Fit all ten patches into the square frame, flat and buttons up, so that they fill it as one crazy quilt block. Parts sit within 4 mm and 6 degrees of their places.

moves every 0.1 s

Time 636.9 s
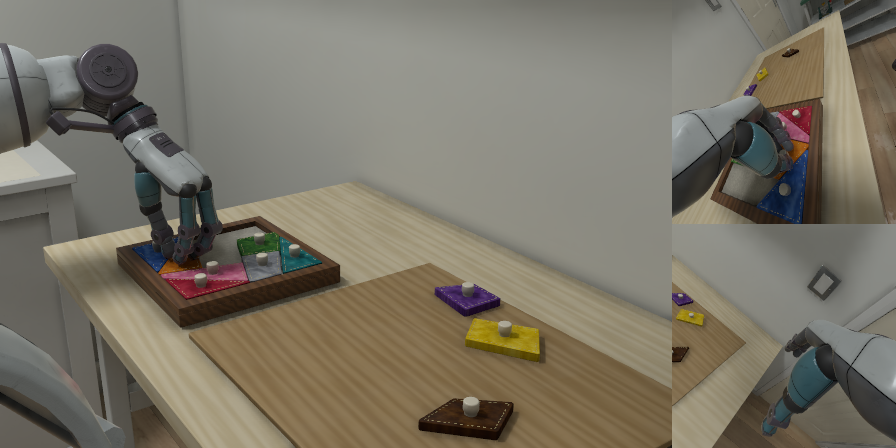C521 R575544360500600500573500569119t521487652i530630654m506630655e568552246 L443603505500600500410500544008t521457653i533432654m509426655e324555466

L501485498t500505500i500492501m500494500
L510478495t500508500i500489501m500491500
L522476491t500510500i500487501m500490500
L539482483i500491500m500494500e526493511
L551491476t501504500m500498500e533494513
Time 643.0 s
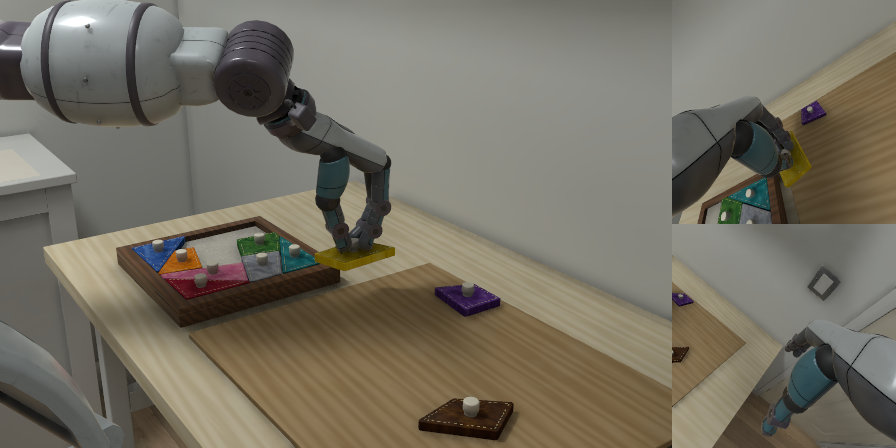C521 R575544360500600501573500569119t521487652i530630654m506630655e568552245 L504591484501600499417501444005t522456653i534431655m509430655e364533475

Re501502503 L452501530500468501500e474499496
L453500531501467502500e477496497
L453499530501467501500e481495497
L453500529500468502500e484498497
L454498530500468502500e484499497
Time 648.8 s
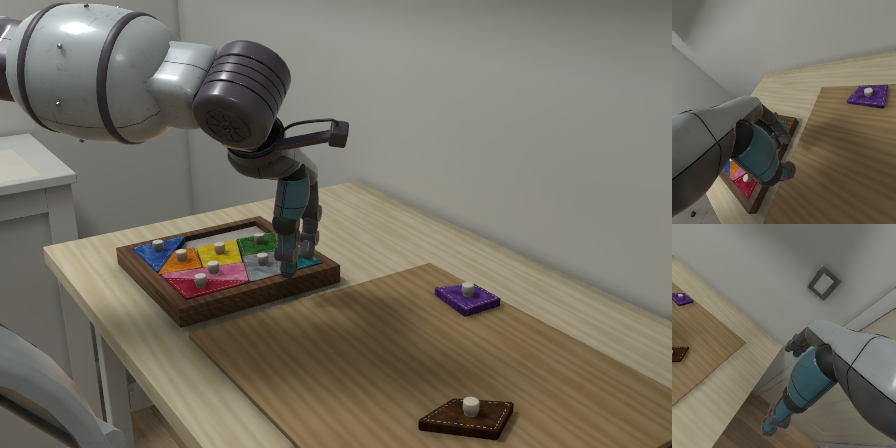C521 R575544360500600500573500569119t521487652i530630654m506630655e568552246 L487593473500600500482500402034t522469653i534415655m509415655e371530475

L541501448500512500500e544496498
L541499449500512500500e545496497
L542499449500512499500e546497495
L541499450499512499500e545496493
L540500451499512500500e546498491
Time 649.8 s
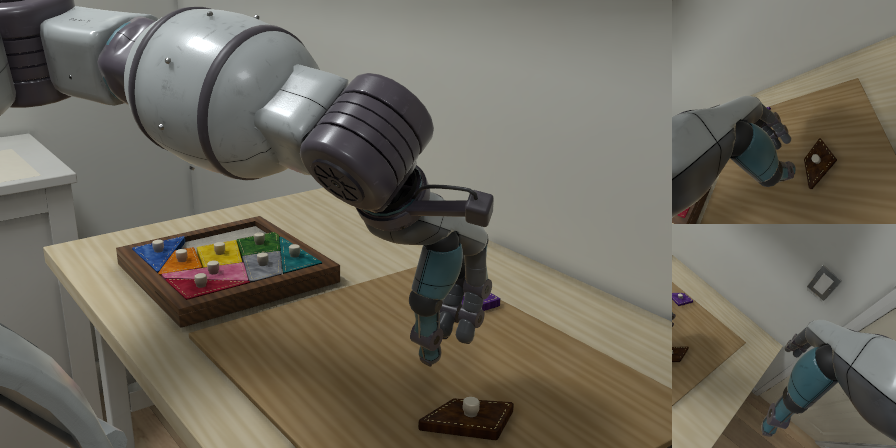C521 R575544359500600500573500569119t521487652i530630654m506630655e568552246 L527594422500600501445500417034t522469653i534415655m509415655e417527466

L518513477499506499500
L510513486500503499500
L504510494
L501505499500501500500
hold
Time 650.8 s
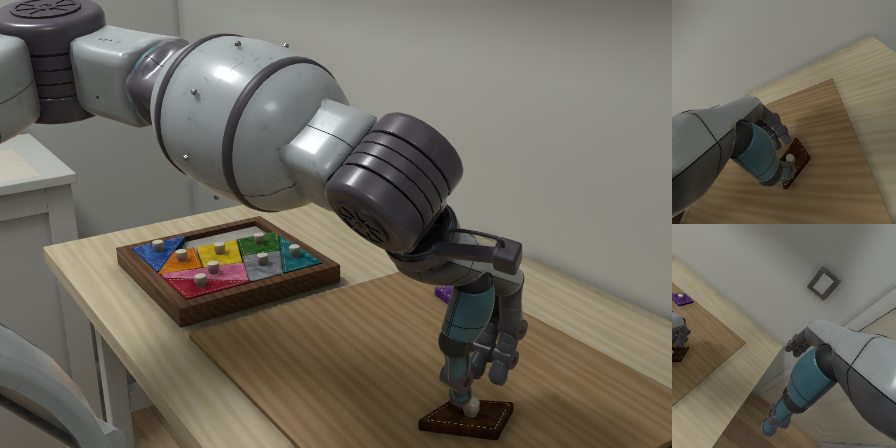C521 R575544359500600501573500569119t521487652i530630654m506630655e568552246 L532600415500600500440500420031t522468653i534417655m509417654e424531464

L499515501t500496500i500505500m500505500
L499514500t500497500i500505500m500504500
L500510500t499497500i500505500m500504500
L500505500t499497500i500505500m500505500
L500502500t500496500i500506500m500504500
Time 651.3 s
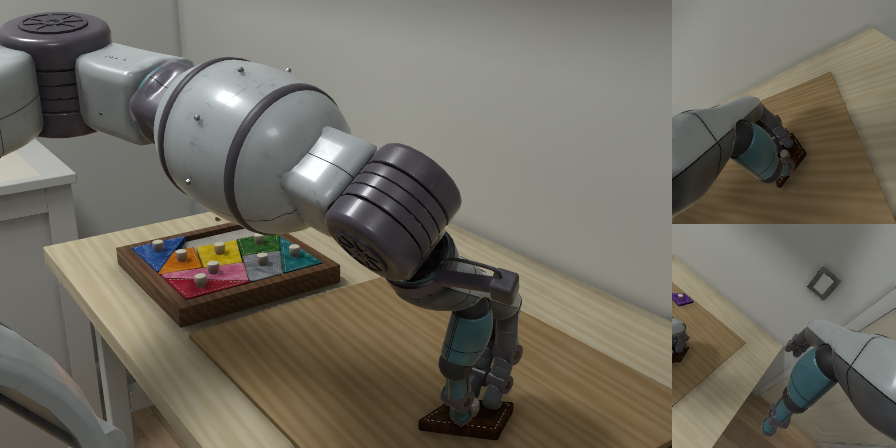C521 R575544360500600500573500569119t521487652i530630654m506630655e568552246 L532606416500600500440500420018t521463653i534425655m509425654e424535464

Lt500496500i500506500m500505500
Lt500496500i500506500m500505500
Lt500496500i500506500m500505500
Lt500496500i500506500m500502500
Lt500498499i499501499
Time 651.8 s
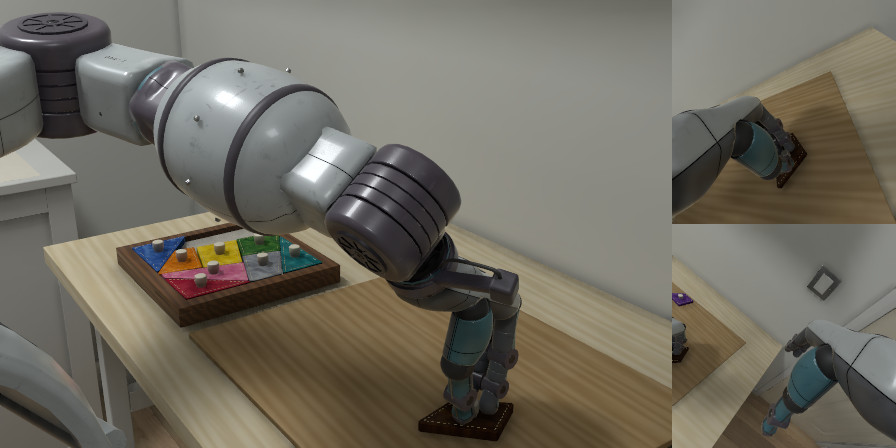C521 R575544360500600500573500569119t521487652i530630654m506630655e568552246 L532606416500600500440500420007t521459653i534433655m509430655e424535464

Lt500497499i499500499m499501499
Lt500498499
Lt500495500i500503500m500504499
Lt500496499
L500496500e499495500
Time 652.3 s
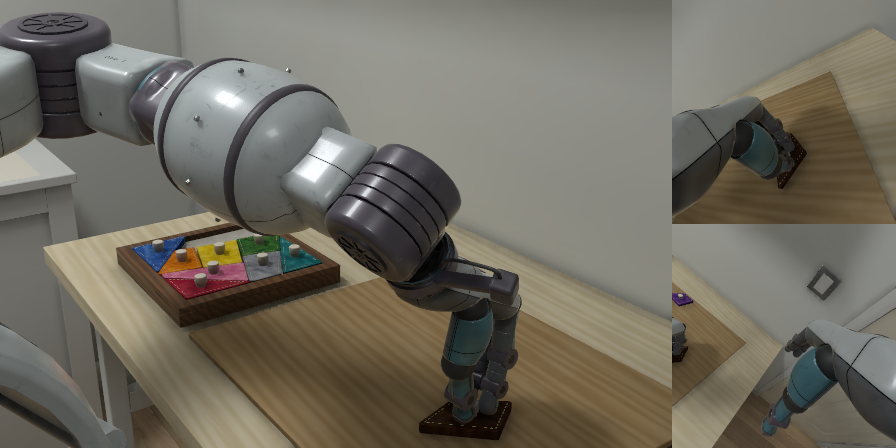C521 R575544360500600500573500569119t521487652i530630654m506630655e568552246 L532606416500600500440500420006t521458653i534434655m509430655e424535464

L500490500e499490499
L498481503500499500500
L495473509
L487471519500497500500
L477475532500495500500e467486511
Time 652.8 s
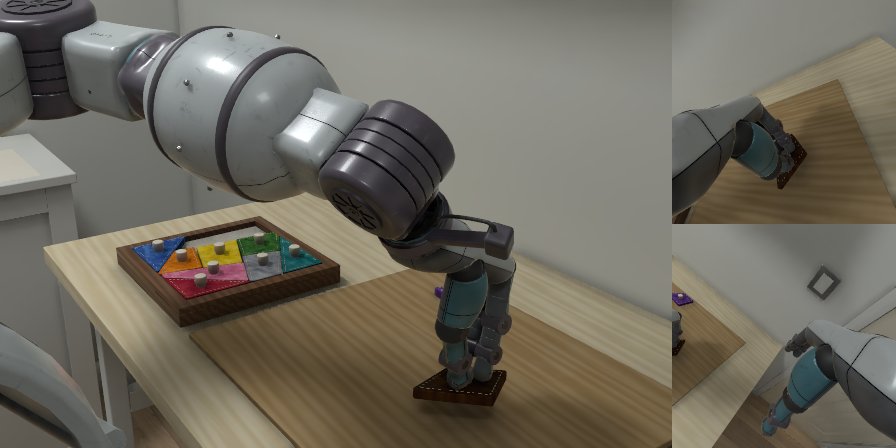C521 R575544359500600501573500569119t521487652i530630654m506630655e568552246 L529596419500600500441500419006t521458653i534434655m510431655e420529465

L469481543500493500500e456488515
L464488549500492500500e451494515
L462494552500492500500e449500514
L462498553500492500500e449503512
L462500552500492501500e450504510
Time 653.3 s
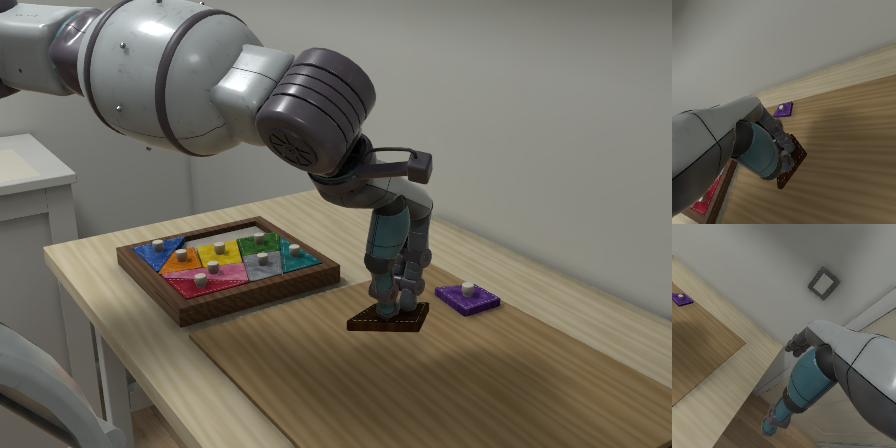C521 R575544360500600501573500569119t521487652i530630654m506630655e568552246 L512591443501600500452501412006t521458653i534434655m510431655e396527472

L462500552500492501500t500494499i499501499e452503507
L462499553500492501500m499504498e452503505
L462499553500491500500e453503503
L461500552500491500500t500496499m499503498e456505501
L461499551501492500500m500503499e455506500
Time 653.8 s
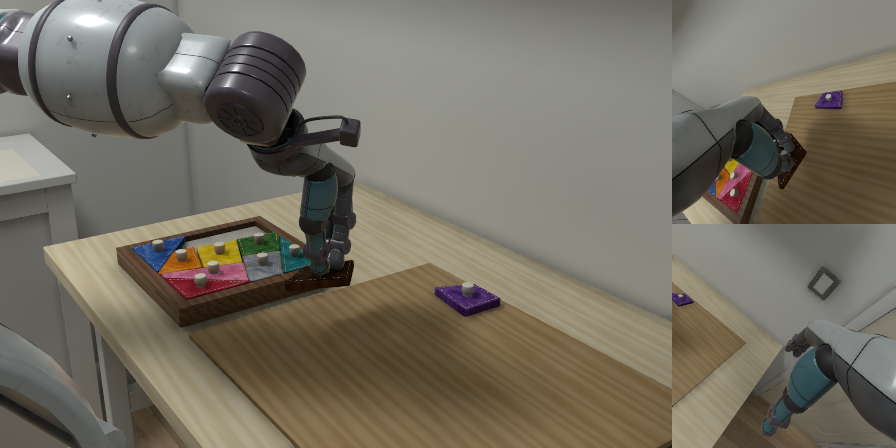C521 R575544360500600501573500569119t521487652i530630654m506630655e568552246 L493590470501600500466500406005t522458653i534434655m509431655e371529475

L461500551501492500500e459506498
L461501552500492500500e459506497
L461503553500492501500e463506496
L461502552500492501500e467505495
L462501551501491500500e470505495
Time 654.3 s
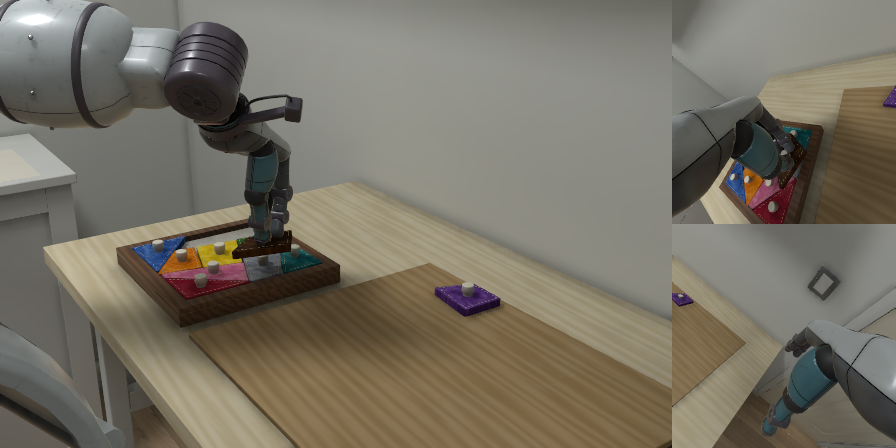C521 R575544360500600501573500569119t521487652i530630654m506630655e568552246 L473591497500600500479500402006t522458653i534434655m509431655e351532473

L463499551501492500500e471504494
L464498550501492500500e476504495
L466499548500492500500e480504495
L471502541500493500500e484504496
L475506534501495500500e488505497
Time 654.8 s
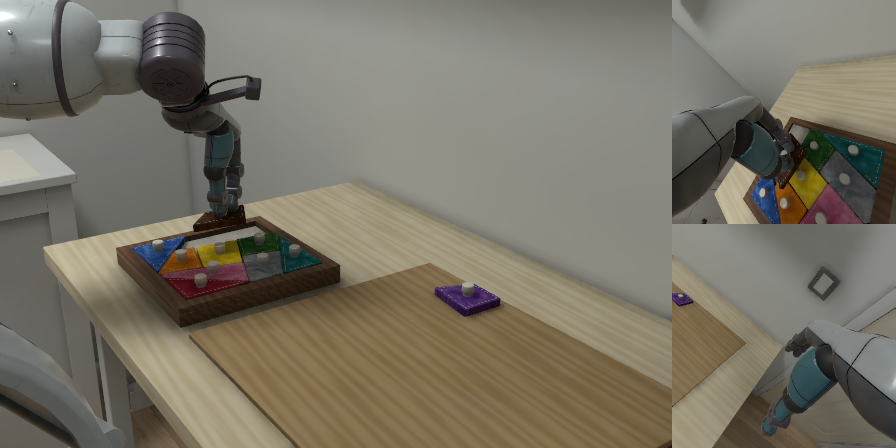C521 R575544360500600501573500569119t521487652i530630654m506630655e568552246 L456591521500600499493499400006t522458653i534434655m509431655e340534471

L482510523501496500500
L489513514
L496512506
L499507502
hold
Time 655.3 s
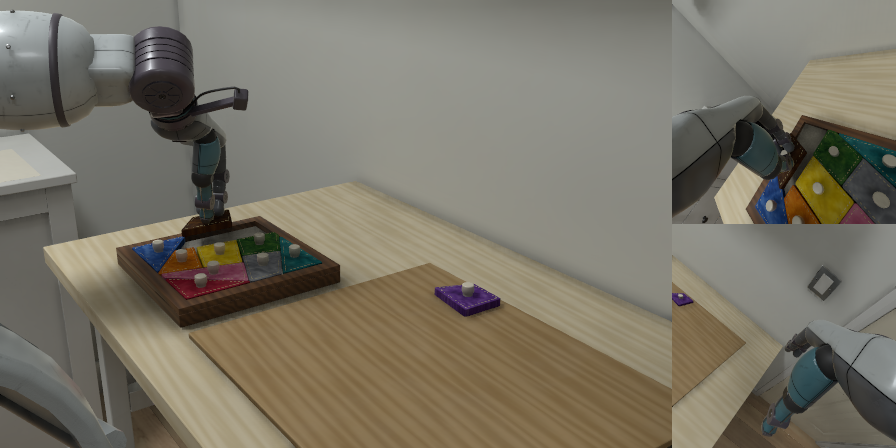C521 R575544360500600500573500569119t521487652i530630654m506630655e568552246 L451596528500600500496500400006t522458653i534434655m509431655e337537471

L500500499
hold
hold
hold
L498501499499500498500
L496502498498499496500
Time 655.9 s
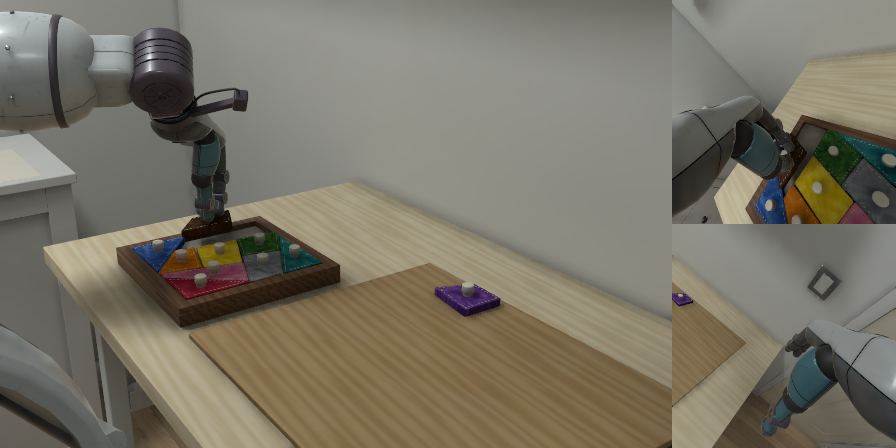C521 R575544360500600500573500569119t521487652i530630654m506630655e568552246 L451596528501600500496500400006t522458653i534434655m509431655e337537470

L494503498497499495500
L495504499496500494500
L496506501495500493500t499496499i500501500
L496508502495500492500
L496507502496500494500
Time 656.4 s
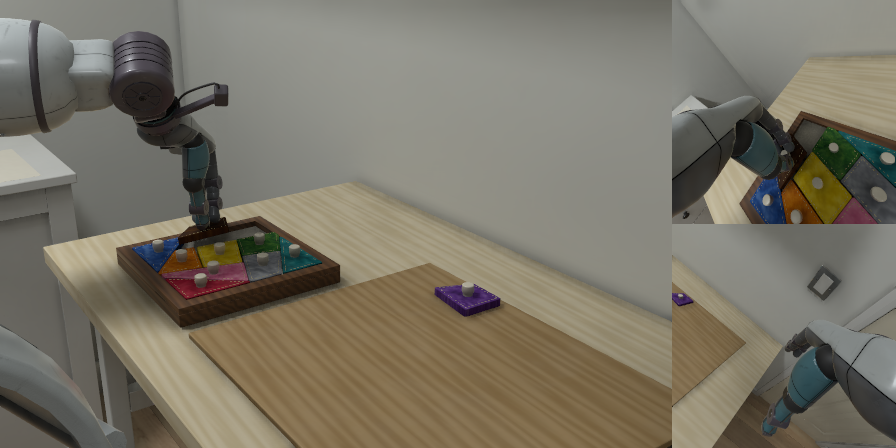C521 R575544360500600501573500569119t521487652i530630654m506630655e568552246 L449599527512599493497493400006t521458653i534434655m509431655e331540469

L498506501
L498503502
hold
L499501501502500502500
L501502500503500504500e506495502
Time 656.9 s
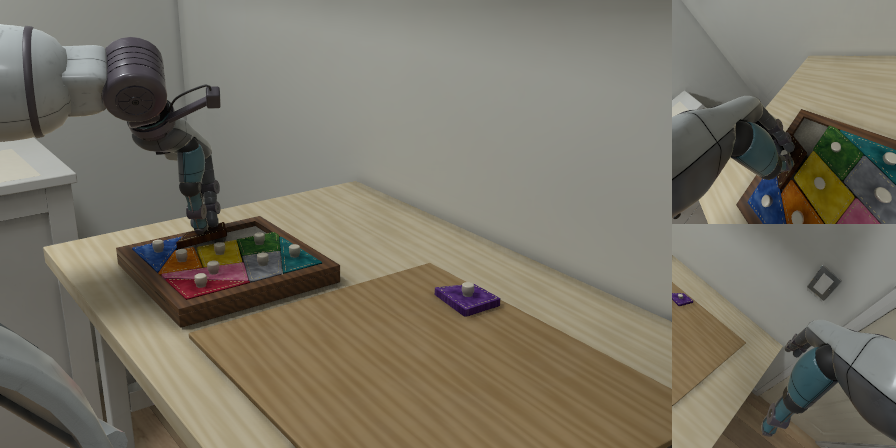C521 R575544360500600501573500569119t521487652i530630654m506630655e568552246 L448600528514599491496491400006t521458653i534434655m509431655e329541468

L503504498504500506500
L504505497505500508500
L503506496505499509500
L502504497504499507500
L500503498503499504500
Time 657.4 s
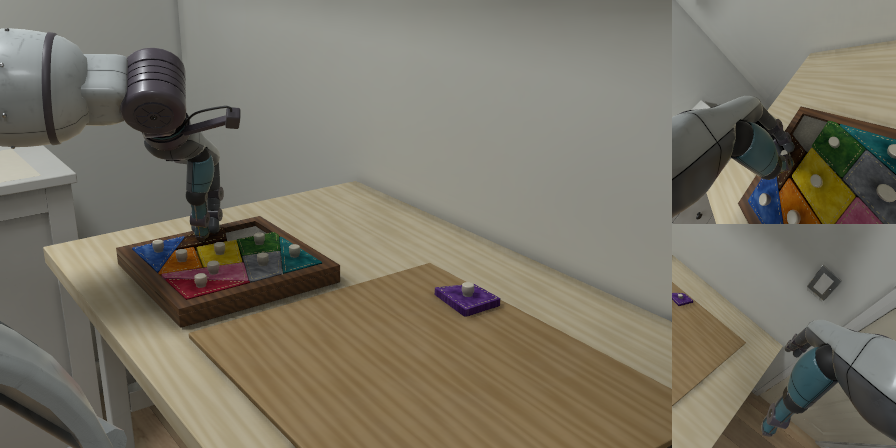C521 R575544360500600500573500569119t521487652i530630654m506630655e568552246 L449602527502600499498499400006t521458653i534434655m509431655e335540470

L499503498
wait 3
L499502500t499498500m500502499
Lt501500500i500499500m500500501
L500502500t500501500m500499500
Li500499500m500499500
L500501500t500501500i500499500m500498500
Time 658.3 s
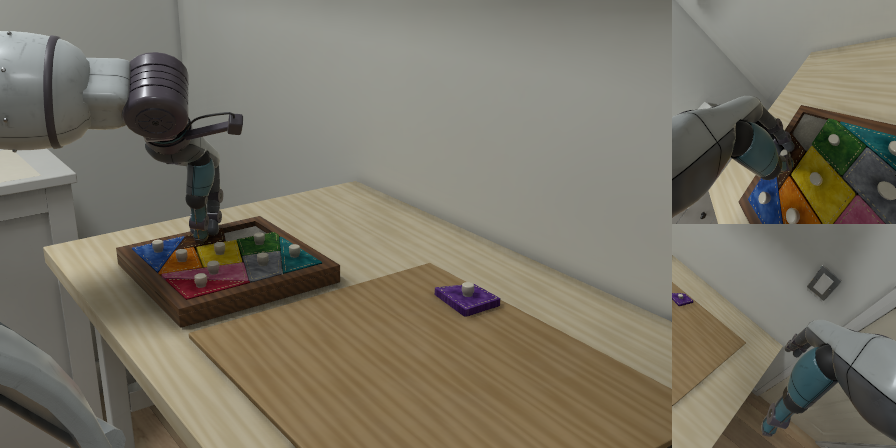C521 R575544359500600501573500569119t521487652i530630654m506630655e568552246 L448603527500600501498501400008t521459653i534432655m509430655e335540470

L500499500t500502500i500498500m500498500
L500493500t500506500i500493500m500494500
L501485499500501500500t500509500i500486500m500489499
L510477495500504500500t500510500i500486500m500489499e505490501
Re500500500 L522476490500509500500t500508500i500489500m500491500e511488503
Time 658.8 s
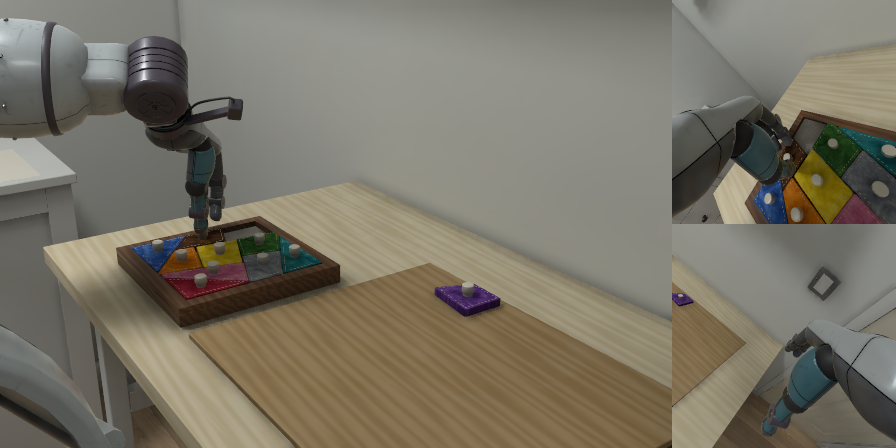C521 R575544360500600501573500569119t521487652i530630654m506630655e568552246 L450597526501600501494501400030t521469653i534418655m509418654e335538470

L539482484500515500500t500504500e519490505
L550490479500521500500t500501500m500498500e526495507
L558498474499524500500t500498500e531497508
L560499472500525500500e534499508
L562499470500525499500e535498507
